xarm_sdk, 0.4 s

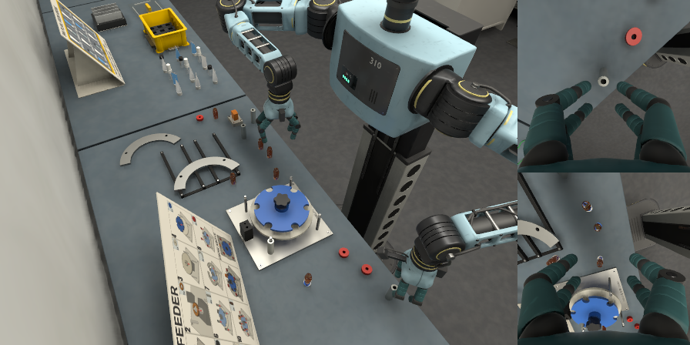R 281 -133 1002, 0 -1 -100, -94 34 -1, 69, tips 18 -43 131, 19 43 131, -19 43 131, -19 -43 131. L 256 404 935, 0 0 -100, -76 -65 0, 34, tips 18 25 131, 19 -25 131, -19 -25 131, -19 25 131. Base. Camera 714 544 1753, -31 -57 -76, -87 49 -2
right.set_servo_cartesian([280.5, -132.9, 1002.5, -179.6, -0.2, -109.9])
right.set_gripper_position(529)
right.move_thumb(18.4, -43.1, 130.8)
right.move_index(18.6, 42.5, 130.8)
right.move_middle(-18.6, 43.1, 131.3)
right.move_ring(-18.6, -43.3, 130.9)
left.set_servo_cartesian([255.8, 403.8, 934.7, 179.8, -0.2, -49.8])
left.set_gripper_position(255)
left.move_thumb(18.3, 25.0, 130.7)
left.move_index(18.6, -24.8, 131.0)
left.move_middle(-18.6, -24.7, 131.1)
left.move_ring(-18.6, 25.2, 131.1)
base.move(0.0, 0.0, 0.0)

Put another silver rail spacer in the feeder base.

right.set_servo_cartesian([280.6, -132.8, 1002.6, -179.7, -0.2, -109.9])
right.set_gripper_position(530)
right.move_index(18.6, 42.8, 130.8)
right.move_middle(-18.6, 43.9, 131.0)
right.move_ring(-18.6, -43.6, 131.2)
left.set_servo_cartesian([256.4, 406.4, 910.7, 179.8, -0.2, -49.8])
left.move_thumb(18.3, 24.8, 130.8)
left.move_index(18.6, -24.6, 130.9)
left.move_middle(-18.6, -25.2, 131.7)
left.move_ring(-18.6, 25.1, 130.4)
base.move(0.2, 0.0, 0.0)
